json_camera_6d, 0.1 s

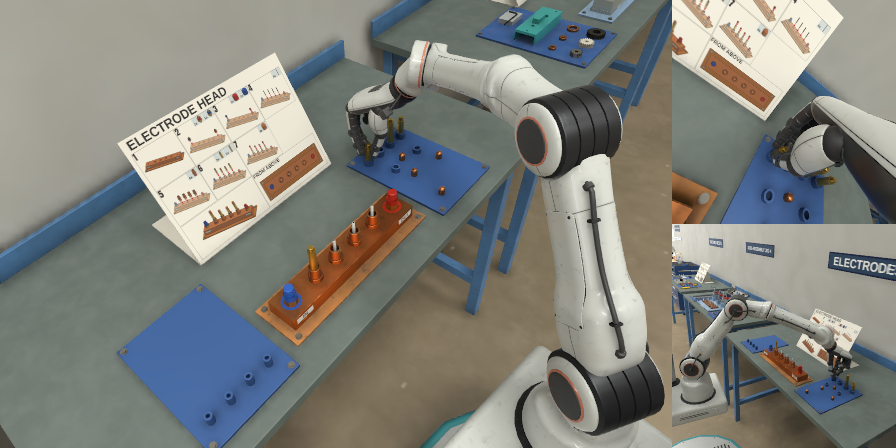R 81 -187 1216, 6 67 74, -75 -46 48, 7, tips 21 52 178, 34 79 179, 9 81 179, -14 57 94, -30 55 84. Base. Camera 826, -7 -68 -73
{"arm": {"position": [0.081, -0.187, 1.216], "rotation": [-0.659, 0.583, -0.474, -0.749, -0.457, 0.480], "gripper": 0.007, "thumb": [0.021, 0.052, 0.178], "index": [0.034, 0.079, 0.179], "middle": [0.009, 0.081, 0.179], "ring": [-0.014, 0.057, 0.094], "little": [-0.030, 0.055, 0.084]}, "base": [0.000, 0.000, 0.000]}

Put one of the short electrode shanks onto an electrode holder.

{"arm": {"position": [0.081, -0.186, 1.217], "rotation": [-0.659, 0.584, -0.474, -0.749, -0.456, 0.480], "gripper": 0.000, "thumb": [0.022, 0.064, 0.173], "index": [0.032, 0.073, 0.176], "middle": [0.008, 0.077, 0.176], "ring": [-0.014, 0.057, 0.090], "little": [-0.029, 0.056, 0.080]}, "base": [0.000, 0.000, 0.000]}
